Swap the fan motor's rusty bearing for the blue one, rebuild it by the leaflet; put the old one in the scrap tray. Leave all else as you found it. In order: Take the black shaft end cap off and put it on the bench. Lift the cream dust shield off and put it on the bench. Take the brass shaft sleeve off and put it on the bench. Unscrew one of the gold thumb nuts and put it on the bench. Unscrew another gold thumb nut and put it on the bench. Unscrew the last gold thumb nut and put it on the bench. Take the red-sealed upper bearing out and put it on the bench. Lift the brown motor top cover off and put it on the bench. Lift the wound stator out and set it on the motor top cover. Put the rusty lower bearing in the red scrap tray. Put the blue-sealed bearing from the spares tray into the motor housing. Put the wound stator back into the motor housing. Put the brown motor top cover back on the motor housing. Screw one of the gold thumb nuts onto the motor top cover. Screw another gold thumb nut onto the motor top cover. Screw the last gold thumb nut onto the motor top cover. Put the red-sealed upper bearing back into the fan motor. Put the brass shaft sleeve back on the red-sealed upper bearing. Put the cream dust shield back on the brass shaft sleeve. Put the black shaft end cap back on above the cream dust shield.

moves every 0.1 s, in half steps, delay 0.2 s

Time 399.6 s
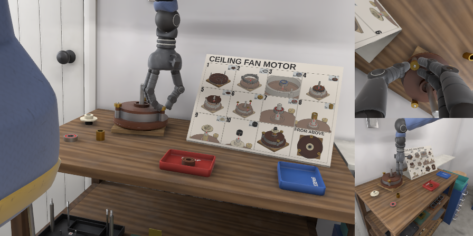C515 R492562517500600501413500450017t500479677i515518678m485519678e549432435

Rm500495500
Rt500500501i500499500m500499499
Rt500504499i500496499m500496498
R499496498t500508497i500493497m500493497
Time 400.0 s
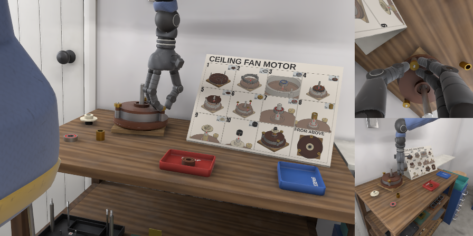C515 R491562517500600501419500442017t500478677i515518678m485515679e549431435

Rt500511496i500492497m500491497
Rt500508497i500495498m500493497
R499496498t500508497i500494498m500492497
Rt500509497i500493498m500491497
Rt500510496m500490496
R499498498500520500500t500511496i500492497
R499498498500560500500
R499496498500588500500m500489496e511532503
R499498498500598500500t500509497i500494498m500491497
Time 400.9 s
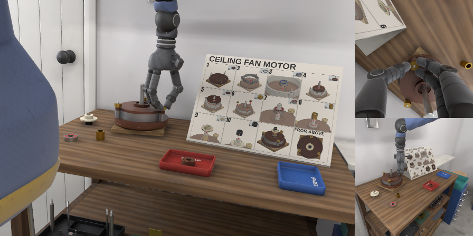C515 R491562517500600501415500447012t500480676i515515677m485515678e549432435

R497500499500600500500t500509497i500493498m500490496
R497502499500600500500t500504498i500497499m500493497e509536504
R498504501500600500500t500499500i500501500m500496498
R499504503500600500500t500500501i500500501m500496499
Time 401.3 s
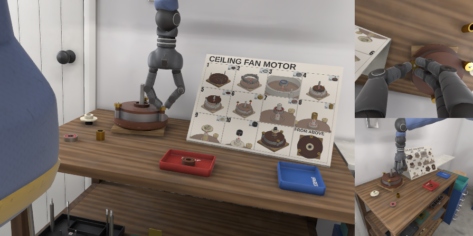C515 R492561517500600501403500524005t500485674i515512676m485512677e553440434

R500506504500598500500e506540506
R503504505500596500500
R503504505500596500500e507528500
R505506504502596499500
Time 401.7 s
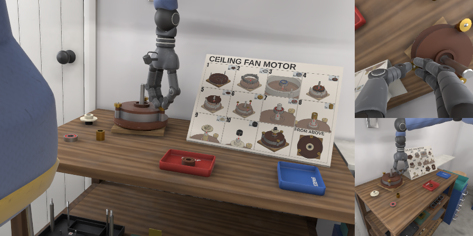C515 R491561516500600500445500583004t500484675i515507675m485514678e555447435

R505506504502578499500
R503506501502552499500
R505504501502536499500
R505504501499534498500
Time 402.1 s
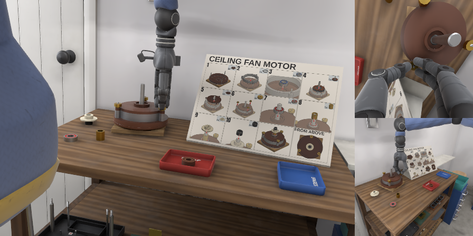C515 R491561517500600500499500600005t500483675i515507675m485513678e556450435

R505504501499534498500i500507502
R499498498500492500500
hold
hold
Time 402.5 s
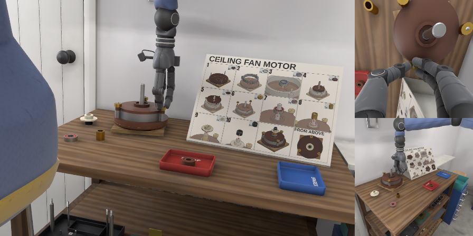C515 R490561517500600499525501597005t500482676i515505675m485514678e556453435

R499500498502500499500t500503499i500504502m500495499
hold
R497496499500500500500
hold
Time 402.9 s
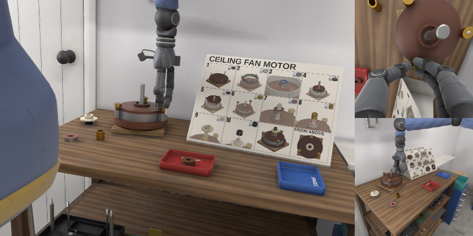C515 R490561517499600500516500599006t500482676i515507675m485513678e557453435

Ri500503501m500494498
R496500498t500503500
Rt500503499i500499499
R497496499t500504499m500495498
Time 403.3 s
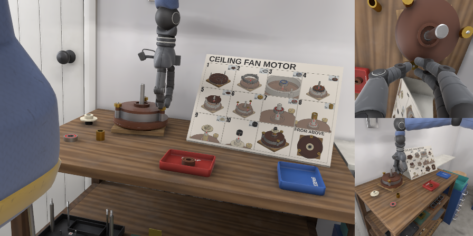C515 R491561517499600499516501599004t500484675i515511677m485511678e557452435

Ri500498499m500494498
R496498498t500504499m500494498
Rt500504499i500498500m500494498
hold
Rt500497500i500504501m500500499
Rt500489502i500513502m500509500
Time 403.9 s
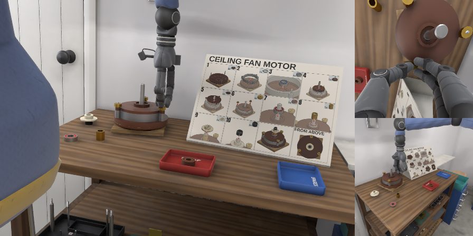C515 R491560517499600500516501599000t500488674i515508676m485511678e557452435

Rt500484502i500518502m500515500
Rt500485502m500515501
Rt500492501
hold
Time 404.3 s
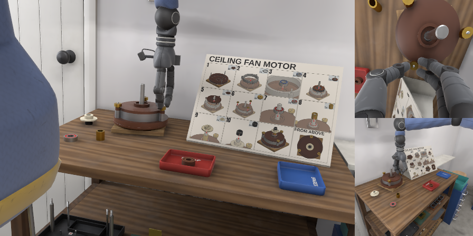C515 R490561517499600499516501599026t500474676i515524678m485523678e557452435

Rm500501500
R497494499
R497478499502500499500e496472498
R496460498e487442498
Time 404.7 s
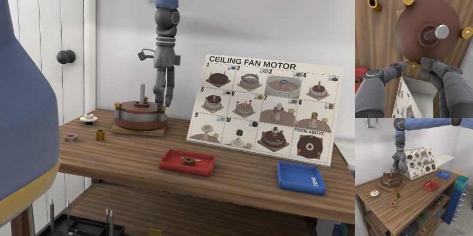C515 R490561517499600499516501599032t500472677i515526678m485527678e557452435

R496434498e478410494
R496420498e474394488
R496424498502500499500e478416487
R499442498e485446490
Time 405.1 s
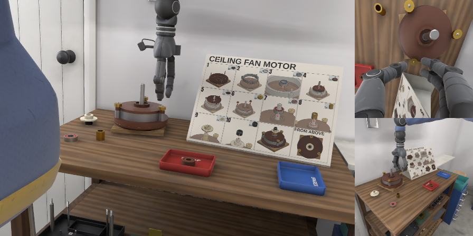C515 R490550517500600500516500599032t500472677i515526678m485526678e555439434

R500470500e491476496
hold
hold
hold
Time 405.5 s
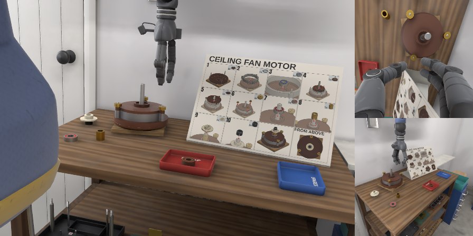C515 R490541517500600501516499599032t500472677i515526678m485526678e551425431

Ri500501500m500501500
Rt500490504i500511503m500511503
Rt500468506i500531505m500531505
Rt500452503i500551502m500551502
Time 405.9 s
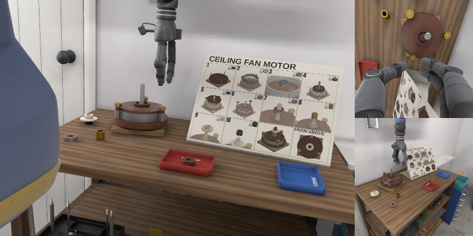C515 R490541517500600501516499599037t500470678i515529679m485529679e551425431

R498498497t500448496i500551497m500551497
Rt500466494i500535494m500535494
Rt500482495m500517496
Ri500506498
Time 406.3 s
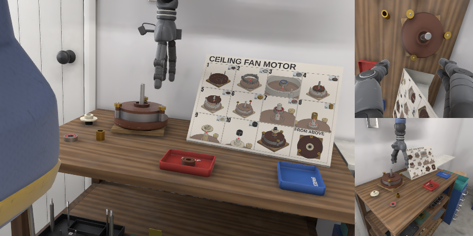C515 R490541517500600501516499599149t500413679i515585680m485585680e551425430

Rt500497499
R492496498500496500500t500505500i500495500m500495500
R472496489500480500500t500512500i500488500m500488500
R448494475499464498500t500512500i500488500
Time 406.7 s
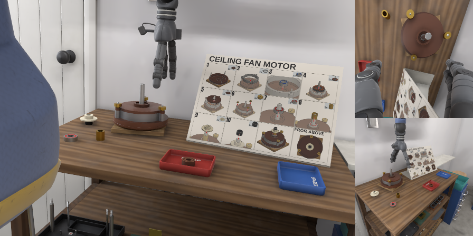C515 R490541517500600501515499599152t500409677i515589678m485589679e551425431

R425492463499458498500t500510499i500489499m500490499
R407492458500458500500t500508500i500489500m500490500e467482515
R406492456500458500500t500506500i500488500m500489500e464482517
R409498457500456500500t500506500i500488500m500489500e463488520
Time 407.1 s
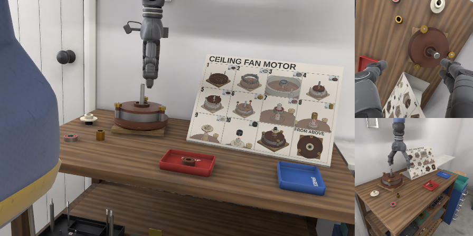C515 R478540511501600501489500599131t500422677i515575678m485576678e548423432

R417520459498456501500t500506500i500488500m500489500e465504523
R425542463498458501500t500507500i500488500m500489500e464518529
R427554464498458501500t500508500i500488500m500489500e463526531
R425558463500458500500t500509500i500488500m500489500e459528534
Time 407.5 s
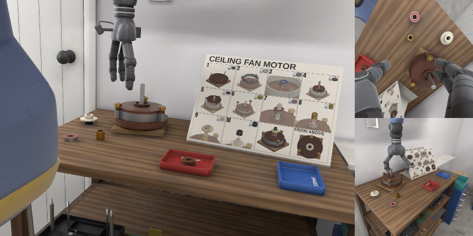C515 R459543502501600501457500590109t500430677i515560678m485563678e539419436

R424560462500458500500t500509499i500488494m500488499e456530536
R422560463500458500500t500509500i500488489m500488494e452532536
R425564463500458500500t500509500i500487484m500488489e449536535
R429564468501458502500t500509500i500496492m500487483e451536531
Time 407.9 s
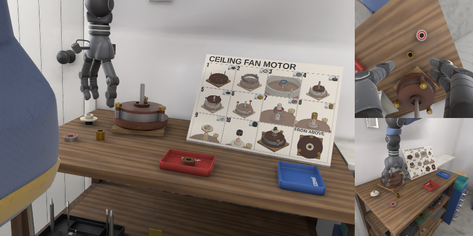C515 R441558493501600500427501568080t500442677i515542673m485546677e526426446

R440560470499458503500t500511494i500497492m500496492e454530528
R452548475500458500500t500512489i500498496m500497493e462526523
R471532482500456500500t500512485m500499497e471516515
R485518490500460500500t500509492m500498498
